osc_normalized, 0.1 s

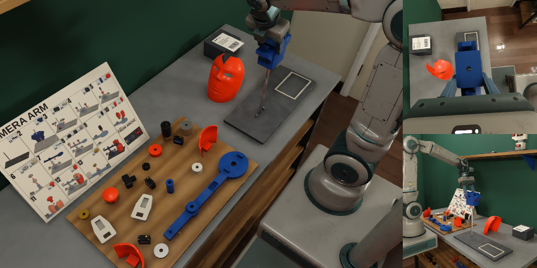R 413 -158 330, -1 -40 -92, -100 1 0, 54. Base. Camera 50 613 946, 39 -49 -78, -78 -63 0

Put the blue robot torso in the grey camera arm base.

[-0.001, -0.002, -0.019, 0.000, 0.000, 0.000, 0.21, 0.000, 0.000, 0.000]
